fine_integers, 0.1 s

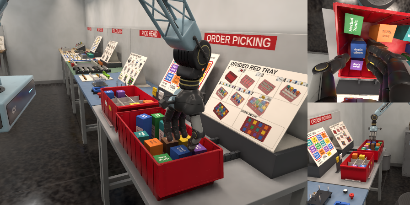R 668 -119 166, 0 3 -100, -20 98 3, 53, tips 0 -39 176, 30 37 178, 0 37 178, -30 37 178. Base. Camera 380 -726 508, 27 91 -31, 96 -28 2
66810,-11918,16587,3231,-31244,-492,5334,0,-3941,17565,3034,3704,17829,0,3723,17816,-3034,3700,17793,0,0,0

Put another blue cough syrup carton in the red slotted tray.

66819,-11925,15873,3226,-31241,-476,5348,0,-3960,17566,3034,3736,17814,0,3761,17815,-3034,3679,17793,5,0,0
